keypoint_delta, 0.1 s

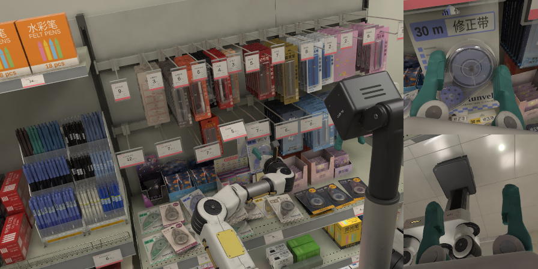R 403 608 1025, 0 100 0, 96 0 27, 72. L 144 690 1166, -18 0 98, 92 36 17, 58. Camera 963, -6 45 89, 99 13 0

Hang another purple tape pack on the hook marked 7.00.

R500500500500499500500499500 L499486501483490497516503503
